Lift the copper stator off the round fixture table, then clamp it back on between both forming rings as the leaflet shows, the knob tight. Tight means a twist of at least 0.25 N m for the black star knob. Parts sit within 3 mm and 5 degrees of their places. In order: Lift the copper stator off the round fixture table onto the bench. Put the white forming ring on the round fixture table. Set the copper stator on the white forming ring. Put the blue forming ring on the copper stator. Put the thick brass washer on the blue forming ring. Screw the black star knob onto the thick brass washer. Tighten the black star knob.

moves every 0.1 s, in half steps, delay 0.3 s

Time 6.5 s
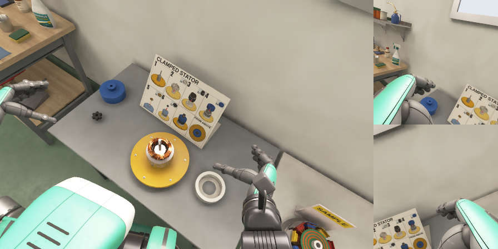C558 R543614295462559571590505544096t515488623i521606624m504606625r487607622l472604602e562656209 L415620335569559542540518410096t515512623i521394624m504394625r487393622l472396602e335660296

hold
R498494498 L500494498
R499480494e498482489 L499480496e510490514
R499464492502500500500e497464483 L497464493502500500500e513478519
R499452492e496450479 L499452492e514466513
R499448494e489442480 L499446494e518460513
R500452498e491444482 L500450498e514462511
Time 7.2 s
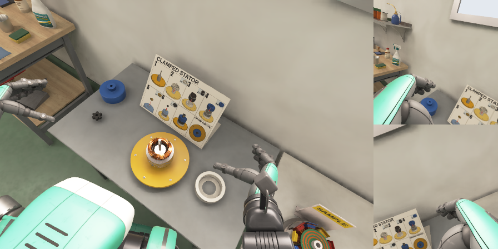C558 R543610295461558572590505544096t515488623i521606624m504606625r487607622l472604602e561654208 L415617335569559542540518410096t515512623i521394624m504394625r487393622l472396602e336659297

R500460502e497452483 L500460502e508466503
R499460504e497452485 L502460502e506466499
R500462502e498454487 L500462502e506468499
R500462500e498454487 L500462502e506468501
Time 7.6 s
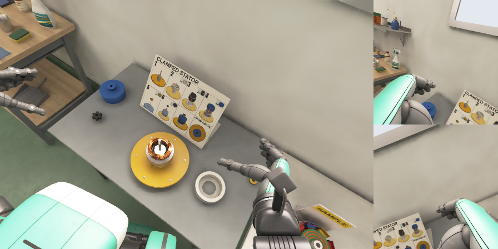C558 R542600294461558572590505544096t515488623i521606624m504606625r487607622l472604602e560642204 L415606333569559542540518410096t515512623i521394624m504394625r487393622l472396602e340651300

R500460500e497452485 L502462502e508466501
R502462502e496452487 L502464502e508468501
R501464504e496452489 L499464504e509470504
R501466506e498456489 L501468506e511474504
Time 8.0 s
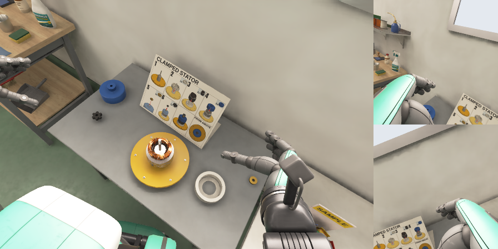C558 R542591294461558572589505544096t515488623i521606624m504606625r487607622l472604602e559632201 L415598334569559542540518410096t515512623i521394624m504394625r487393622l472396602e341644300

R501476506e504464491 L501478506498500500500e508480503
R501490504498500500500 L501492504e509494508
R502500502 Le507502507
hold
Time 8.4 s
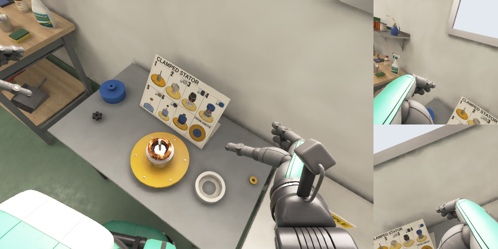C558 R542584295461558572590505544096t515488623i521606624m504606625r487607622l472604602e558622198 L415591335569559542540518410096t515512623i521394624m504394625r487393622l472396602e343637301

L500498502
hold
R498496498
B500503492
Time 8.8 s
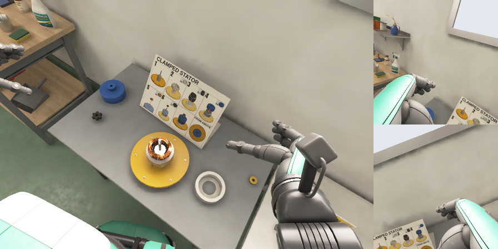C558 R543584296461559571589505544096t515488623i521606624m504606625r487607622l472604602e559619198 L416590335569559542540518410096t515512623i521394624m504394625r487393622l472396602e345637302

B501508478
B502513462
B504518449
B505522439
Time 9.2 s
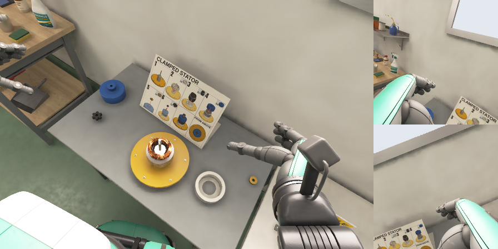C558 R544583294463559572590505543096t515488623i521606624m504606625r487607622l472604602e558619197 L417590336569559541538518409096t515512623i521394624m504394625r487393622l472396602e345637303

B505523433
B504523431
B504522435
B504520443
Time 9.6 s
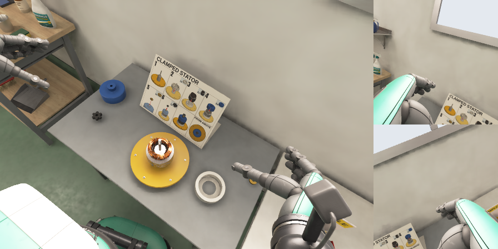C558 R545583281475559577596505528096t515488623i521606624m504606625r487607622l472604602e546619184 L427590342575559529523518404096t515512623i521394624m504394625r487393622l472396602e350637319

B503516455
B502510470
B501504487
hold
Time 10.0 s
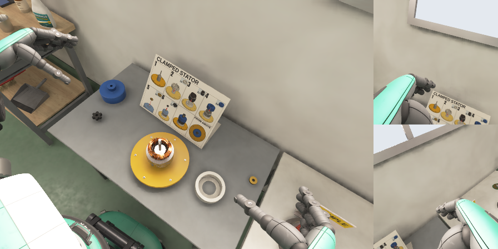C558 R544583265489559580599505510096t515488623i521606624m504606625r487607622l472604602e527619169 L439590346579559515505518402096t515512623i521394624m504394625r487393622l472396602e360637339

hold
hold
hold
hold
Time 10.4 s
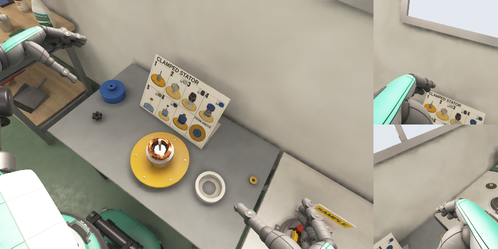C558 R544583262492559581600505506096t515488623i521606624m504606625r487607622l472604602e521619165 L443590347580559512502518402096t515512623i521394624m504394625r487393622l472396602e364637344

hold
hold
hold
hold
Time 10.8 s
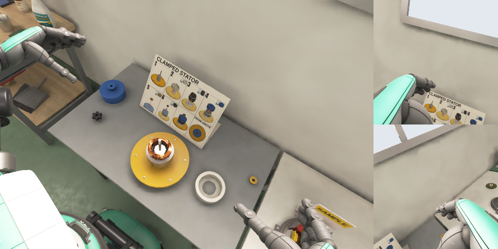C558 R544583262492559581600505506096t515488623i521606624m504606625r487607622l472604602e521619165 L442590347580559512502518402096t515512623i521394624m504394625r487393622l472396602e364637344

R497500504502498502500
R492502511506494509500
R487504516511490516500e508508501
R484504522514488523500e508510501
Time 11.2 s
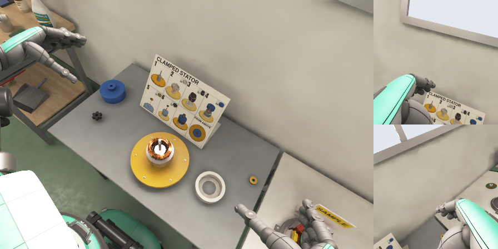C558 R544583262492559581600505506096t515488623i521606624m504606625r487607622l472604602e521619165 L442590347580559512502518402096t515512623i521394624m504394625r487393622l472396602e364637344

R477502524519484530500e511514504
R470500529522480538500e517520505
R466494531527478545500e519522505
R462488532529476554500e523526508
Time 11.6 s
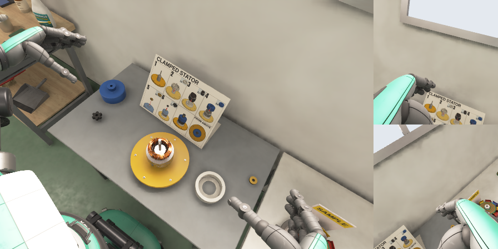C558 R541584266478549584597518515096t515488623i521606624m504606625r487607622l472604602e523621166 L442590347580559512502518402096t515512623i521394624m504394625r487393622l472396602e364637344

R460482530529474564500e527530511
R461474524530470572500e528534513
R464462518530468582500e530538515
R471454513531468591500e529542517
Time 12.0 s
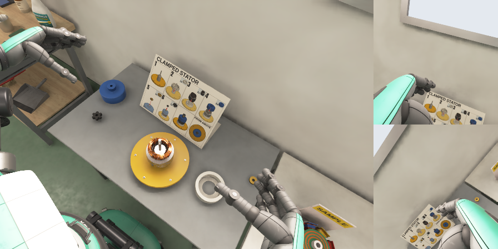C558 R532581272451519585581546537096t515488623i521606624m504606625r487607622l472604602e527625167 L442590347580559512502518402096t515512623i521394624m504394625r487393622l472396602e364637344

R484446507527466600500e529542519
R502442502522462607500e532544526
R520440500518458615500e531544530
R540446501513456620500e531548534
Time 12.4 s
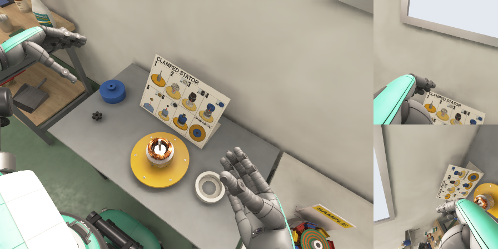C558 R524571276438464570531571564096t515488623i521606624m504606625r487607622l472604602e533632170 L442590347580559512502518402096t515512623i521394624m504394625r487393622l472396602e364637344

R560456505506452625500e532550538
R578472516499446630500e529548542
R590492530493442631500e529546542
R593514547487438632500e524546547
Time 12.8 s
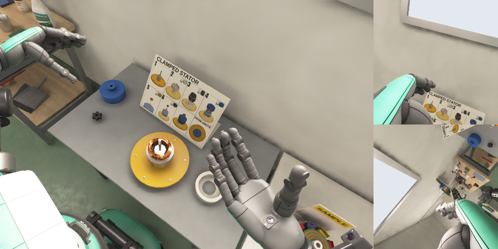C558 R531557275474416548451554568096t515488623i521606624m504606625r487607622l472604602e539641176 L442590347580559512502518402096t515512623i521394624m504394625r487393622l472396602e364637344

R588538566483434631500e523548553
R576562585477430630500e519546554
R556582599473426627500e516544558
R528596606470424623500
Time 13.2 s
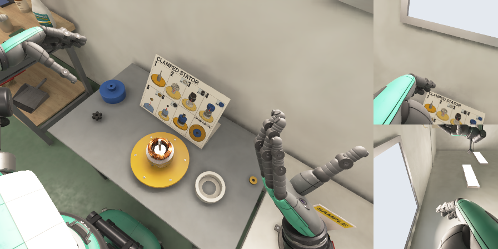C558 R553557282534425556407482532096t515488623i521606624m504606625r487607622l472604602e544651184 L442590347580559512502518402096t515512623i521394624m504394625r487393622l472396602e364637344

R499610611465424618500
R482620613455428614500
R478632600445442604500e504518537
R482638576436458588500
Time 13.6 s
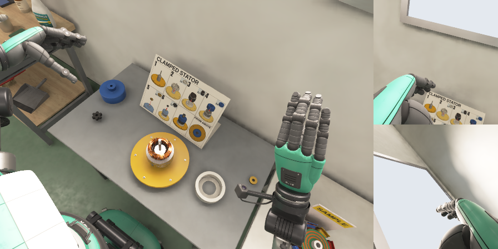C558 R563577305538480590451413501096t515488623i521606624m504606625r487607622l472604602e548660196 L442590347580559512502518402096t515512623i521394624m504394625r487393622l472396602e364637344

R478638553432466575500
R468626531436468566500
R457618515439470558500
R451604503442472553500
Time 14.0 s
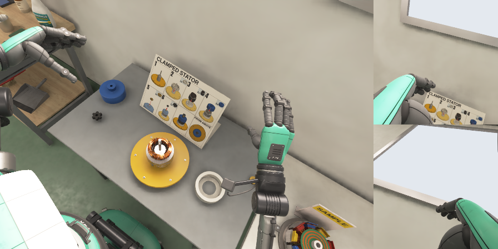C558 R557607325495534594515407534096t515488623i521606624m504606625r487607622l472604602e549665204 L442590347580559512502518402096t515512623i521394624m504394625r487393622l472396602e364637344

R446590493445474547500e503496509
R446574482450474542500e503494509
R452560475455476537500e501496506
R454548472460478530500
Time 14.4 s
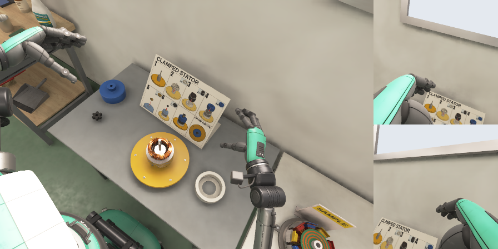C558 R546633327456560567537444574096t515488623i521606624m504606625r487607622l472604602e549666206 L442590347580559512502518402096t515512623i521394624m504394625r487393622l472396602e364637344

R458538472465480524500
R466530476470482521500
R473520479477486516500
R481514482484488511500
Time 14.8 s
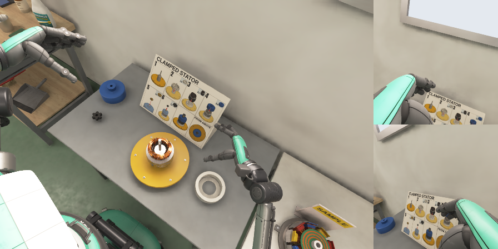C558 R534646320431562537532480593096t515488623i521606624m504606625r487607622l472604602e549665207 L442590347580559512502518402096t515512623i521394624m504394625r487393622l472396602e364637344

R488508488488492508500
R493504493
hold
hold
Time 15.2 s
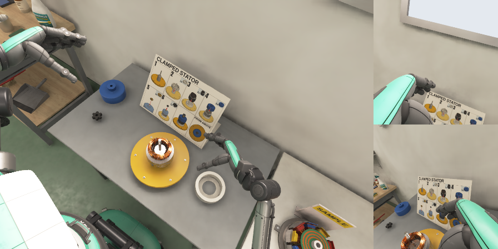C558 R529650315421558521524498597096t515488623i521606624m504606625r487607622l472604602e549665209 L442590347580559512502518402096t515512623i521394624m504394625r487393622l472396602e364637344

hold
Li500499500
Lt500505498i500493497m500497498r500499500
Lt500513493i500485492m500489494r500493496l500497498
Lt501519488i500480487m500483489r500487492l499491494
Lt501519486i500481486m500483488r500484489l498483486
Lt499513489r500484488l498482483
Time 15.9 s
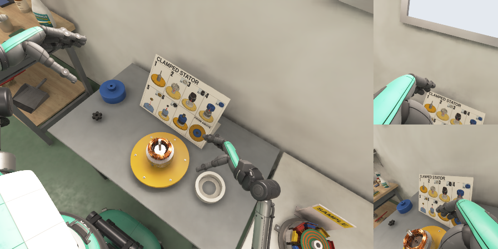C558 R528650315420557519523500597096t515488623i521606624m504606625r487607622l472604602e549665209 L442590347580559512502518402096t515513623i521394624m504393625r487393622l472396602e364637344

Lt499506494i500494493m500491493
Lt499502497r500493494
Ll499498498
Ri500501500 Lr500498498
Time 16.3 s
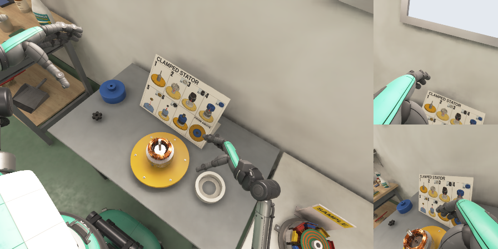C558 R528650315420557519523500597096t515488623i521606624m504606625r487607622l472604602e549665209 L442590347580559512502518402096t516534609i521373610m504375612r487376611l470381590e364637344

Rt500495498i500507497m500503498r500501499
Rt499487494i500515492m500511494r500507496l500503498
Rt498481488i500522485m500517489r500512493l499509493
Rt499481486i500521484m500517488r500519487l498517486
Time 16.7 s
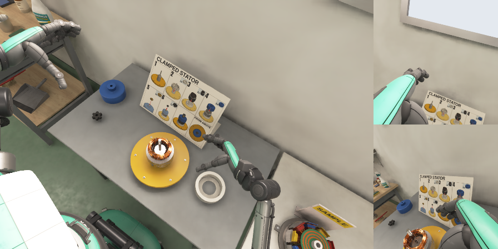C558 R528650315420557519523500597096t515488623i521606624m504606625r487607622l472604602e549665209 L442590347580559512502518402096t515536606i521371607m504369609r487369605l469375584e364637344

Ri500512489m500511491l498518483
Rt501494494m500509493r500508493l498513487
Rt501498497m500505496r500506495
Ri500500499l499503496
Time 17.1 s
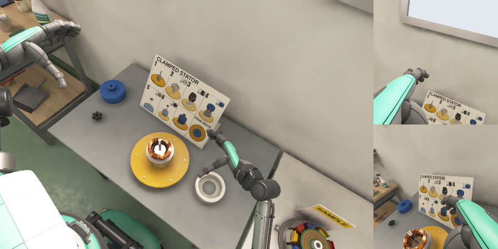C558 R528650315420557519523500597096t514467611i521628610m504624614r487622612l471615594e549665209 L442590347580559512502518402096t515536606i521371607m504369608r487369604l469376584e364637344

R498506502t501505505i500493506m500494505r500496504l501496505 L502502500500502500500t500496505i500504504m500505504r500505504l502504505
R489520504500504500500t500504505m500494505r500495504 L508508499498504500500i500505504m500506504e494504499
R480542509502508502500t500504504i500494505r500494504 L518520501498508500500i500505504m500506504r500505504l502504505e482510497
R471564513504514503500t500503503i500497502m500497502r500498502e494506462 L528538501496516497500t500497503i500504504m500504504r500504504e472526495
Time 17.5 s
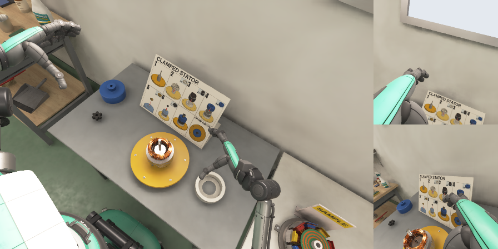C558 R528650315420557519523500597096t515464606i521630607m504630609r487630605l470624585e549665209 L442590347580559512502518402096t515536606i521371607m504369609r487369604l469376584e364637344

R462584518504518503500t500502500i500496501m500499500r500499501e493506458 L536560502494520497500t500497502m500502502
R458596521504520503500t500499499i500499500m500499501 L540580503494520497500t500498501i500501500m501500500
R456602521505520505500t500501500i500499500 L540592505494520497500t500493504i500504502m500503501e475568494
R454602520506520503500t500506504i500497502m500498501 L536596504496518497500t500499500i500501500m500501500
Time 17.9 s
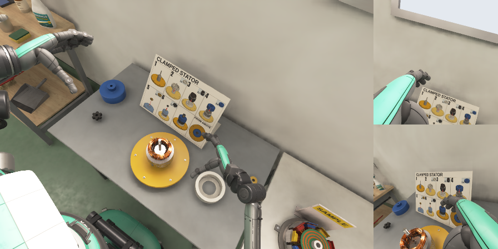C558 R523661318421556526530499595096t515469612i521623613m504624614r487624611l471619590e548667204 L447597347581559504493515401096t515531612i521376612m504376614r487375610l471380590e361640343

R454600520506520503500t500513507i500493504m500496501 L532598502496516497500t500498501i500503502m500502501
R456592519506520503500t500498499i500502500m501500500 L528600501496516497500t500494503i500505503m500502501
R461580515504516503500t500496498i500504498m500501500 L526600503496514497500t500490505i500506503m500503501
R470560511502512502500 L526600503496514497500t500492504
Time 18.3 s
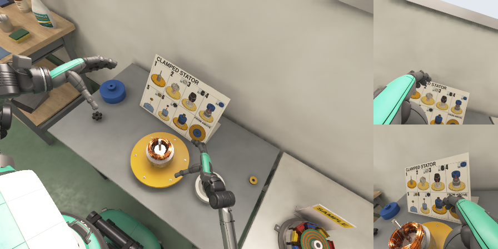C558 R514683323425553539544496590096t515472614i521620615m504622615r487623611l471619590e547670198 L456617347582557490480512403096t515527614i521379614m504378615r487376611l471381590e354653342

R482540509502508500500 L526602503496512499500t500507496i500495497m500497499
R491518505502504500500 L526602503496512499500
L526602501498514500500i500494497m500497499e474518477
L526602503496514497500
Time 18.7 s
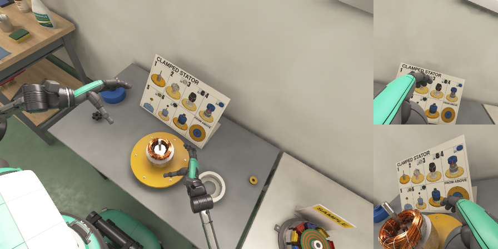C558 R507698327428550549554495584096t515471613i521622614m504622615r487623611l471619591e544677199 L461638347581555479469510405096t515519618i521385617m504381616r487376611l471381590e345663335

L526602503496512497500
L526602505496512499500
L526602503496512499500
L526602503496512497500
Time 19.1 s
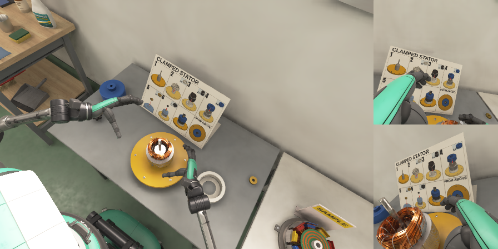C558 R506699327429550550555495584096t515471613i521622614m504622615r487623611l471619591e544679199 L467660347579553470460508409096t515529613i521378613m504377615r487376611l471381590e340668330

L526598503496512497500
L522590502498512500500
L520578502498510500500
L516560501498506500500
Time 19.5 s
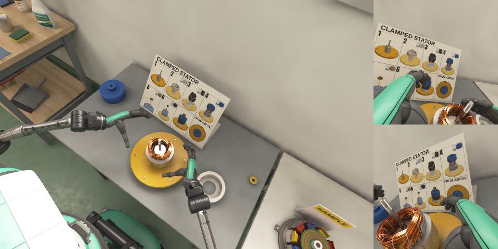C558 R506699327429550550555495584096t515471613i521622614m504622615r487623611l471619591e544679199 L473682347577551461451507413096t515529613i521378613m504377614r487376611l471381590e341676328

L510540500498504500500
L504518501
hold
hold
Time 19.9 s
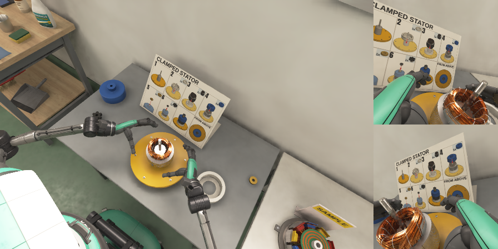C558 R506699327429550550555495584096t515471613i521622614m504622615r487623611l471619591e544679199 L477698347574550455445505416096t515529613i521378613m504377614r487376611l471381590e345683327

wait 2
R495506503502500502500t500504503i500496503m500497503r500496503l501497503 L503506496499500496500t500497502i500504503m500504503r500504503l501503503
R488514508505500505500t500507504i500496502m500498501 L510516492497500491500
R479524515510500510500t500502501i500498502m500498502r500498501 L517528487496500487500t500497502
R474530520516500513500t500504501i500497501m500498500r500499501 L524536482495502483500t500499500i500501500m500501500
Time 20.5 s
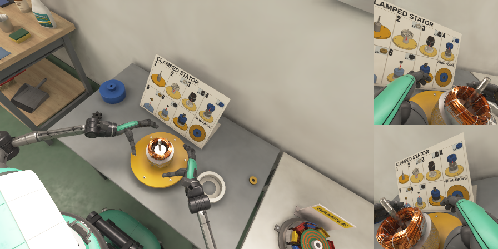C558 R506699327429550550555495584096t515471613i521622614m504622615r487623611l471619591e544679199 L477699347574550454445505417096t515529613i521378613m504377614r487376611l471381590e346684327

R470532521516500513500t500512505i500493504m500495502 L526536480495502481500t500494503i500504502m500502501
R470528521512500510500t500499500i500499501m500499501 L526530480497500483500t500500501i500499500m500499500
R475518518507500505500t500505502i500496502m500498501 L521520483497500491500t500495502i500503502m500502501
R481510513t500495498i500501500m500500501r500497502l500497503 L517512487499500496500t500501500i500500501m500501501r500503502l500503502
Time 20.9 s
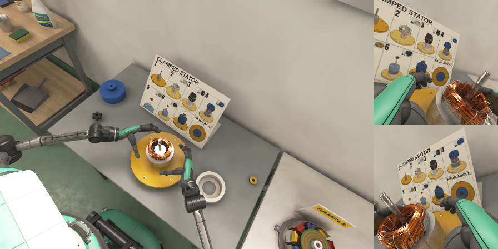C558 R502704330426541553555492583096t515475616i521619616m504620617r487620613l472616593e541685201 L480704344577542452445508417096t515526615i521382616m504381617r487380614l472384593e347689325

R488504508t500501501i500497503m500496503r500495504l500495504 L512504492t500497502i500505503m500505503r500506504l500505504
R493502503500500500500t500500501i500498502r500495504 L507502495t500498502i500504503m500504503
R495498503t500502502i500495503m500496503r500494503l500495504 L505500497t500497502i500505503m500504503r500506503l500504504
R495498503t500502501i500493504m500495503r500493504l500495504 L505500497t500497501i500505503m500504503r500506503l500505504
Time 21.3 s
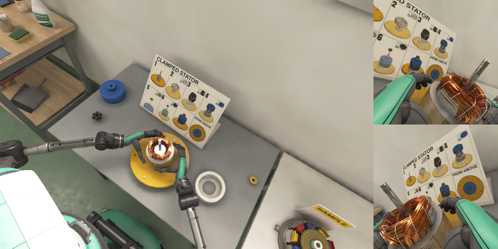C558 R497708334424534555555490583096t515481618i521614618m504617618r488619614l472615594e537693205 L485708340580534451445511417096t515522617i521384618m504382618r487381614l472384594e351695323

R495500503t500502501m500495503r500493503 L507498497t500498501i500505503m500504503r500505503l500505504
R493500503t500505502i500499500m500495503r500495503l500495503 L507498497t500498501m500505503r500504503l500504503
R491500503t500505503m500495503r500494501l500494503 L505500495t500498502i501500500m500505503r500504502l500506504
R489498502t501500500m500495502 L503500492t500498501m500506502r500506501
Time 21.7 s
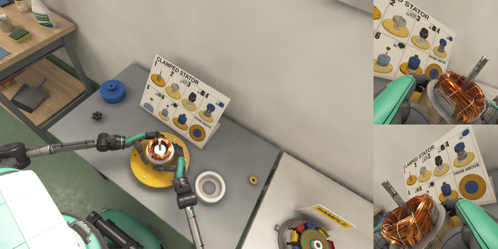C558 R496708335424534555555490583096t515481619i521611621m504613622r488612619l472609599e536694206 L487709339581534452445511417096t515519619i521389621m504387622r487389619l472390599e352697322

R491498503t501500499m500499500r500495500l500499501 L505500493t500500499m500506501r500506500
R491498505t501519505i500490504m500495501r500498501 L507498493t500490503i500509504m500504501
R491500505t501537506i500481506m500490501r500495501 L508498491t501472506i499518506m500508501r500501500
R489498502t502552504i500473506m500486501r501494501 L506498491t502454505i499527506m500513501r500506501
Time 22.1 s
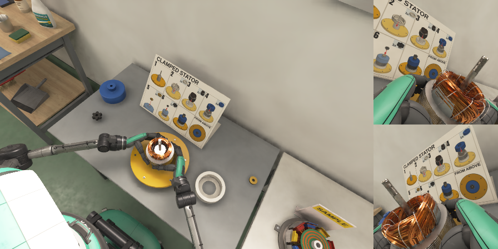C558 R495708336424534555555490583096t514481620i520611621m504608625r488605621l472602603e535696206 L488709339581534452446511417096t515518620i521388621m504392625r488394622l472397603e353698322

R487500504r501494501 L508500487t503449503i500530506m501514501
R486500508m501486501r501494501l500499500 L510500488r500507501
L512500488t502451502
Rm500485501
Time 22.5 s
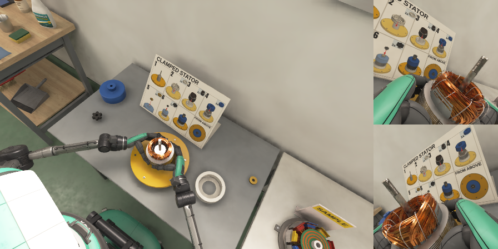C558 R494708336424534555555490583096t514483621i520610622m504607625r487603622l472603603e535696207 L488709339581534452446511417096t514517621i520390622m503394625r487398622l472398604e354699321

Rt502549502r502498501
hold
Rr502497501
R488498512t502548501r502495501
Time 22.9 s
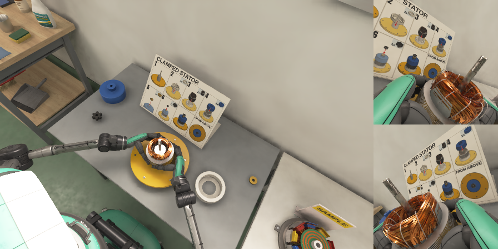C558 R494708336423535554554491583096t514484622i520611621m504608625r486601622l472601603e536695207 L488709339580535451445510417096t513515622i520390622m503393625r487397621l472398604e354698322

R488498512 L514500490500498498500
R486494510502502500500 L513496486
R484486507500502502500 L511490484498498500500
R484476507497502504500 L511478484494498501500
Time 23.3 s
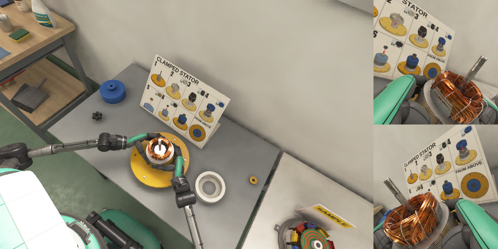C558 R494708336423535553554491584096t514485622i520612621m504610624r486603622l472602603e536695207 L488708339580535450444510417096t513515622i519389621m503392625r487396621l472398604e354697323

R484464507495502505500 L509468483492498501500
R483454505 L509456481496498499500
R483446505 L509450483498500498500t509453502i501529507m501518502r501509502
R484452507t510546502 L511454484
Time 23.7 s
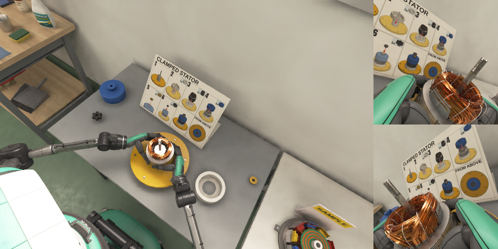C558 R494707336422535552554495584096t509487622i520613620m504611624r485603622l472602603e536695207 L488708338579536450445505417096t508514621i519389621m503391624r486395621l472398604e354698322

R484458507502500500500 L511462482e513498506
L511470482
hold
R484482507
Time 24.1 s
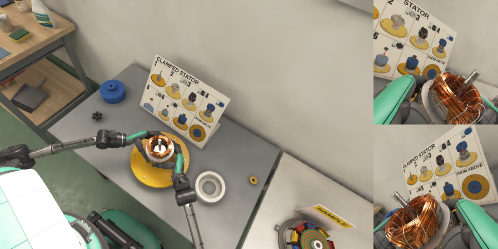C558 R494702336422535553555498583096t505488621i520613620m503612623r485604622l472602603e536695207 L488702338579535450446502416096t503513621i518388621m503390624r486393620l472398604e355699322

hold
R484478507 L511482484
R485464505 L509468483
R485446505 L509448483
R487424506e510488522 L509426483
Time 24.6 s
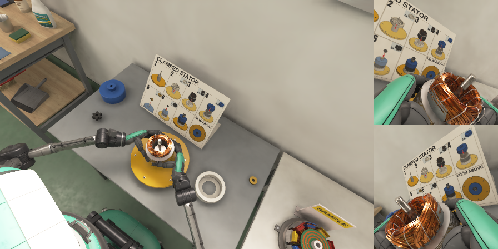C558 R494700336422535553556499583096t503488621i520613620m503612623r485604622l472602603e536695207 L488700338579535450446502416096t502513621i518388621m502390624r486393620l472398604e355698322

R487408506e514484527 L509410483
R489402506e513484531 L509404483
R489402504506498501500e513484533 L509404483
R489404504 L509404481504504499500
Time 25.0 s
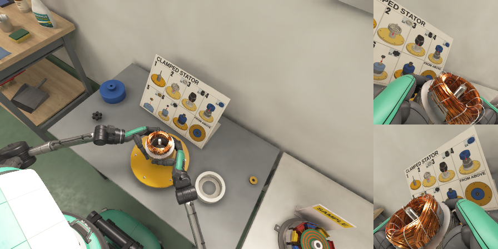C558 R493691336422535553556499583096t503488621i520613620m503612623r485604622l472602603e537694208 L488692338579535450446502416096t502513621i518388621m502390624r486393620l472398604e355697324

R487404502 L507404481
R486402502 L506404479
R484404501 L502406478
R475406504 L493408481
